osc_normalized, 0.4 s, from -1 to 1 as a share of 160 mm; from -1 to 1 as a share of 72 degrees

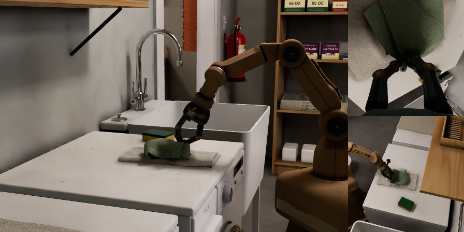R 394 -274 53, 32 -32 -89, 63 -63 45, 4, tips 0 -12 123, 10 6 124, -10 8 123. Camera 1028 967 415, -43 -88 -20, -90 44 -1

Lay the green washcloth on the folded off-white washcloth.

[0.035, -0.033, 0.162, 0.000, 0.000, 0.000, 1.00, 0.000, -0.012, -0.001, 0.000, -0.007, -0.001, 0.000, -0.033, 0.000]
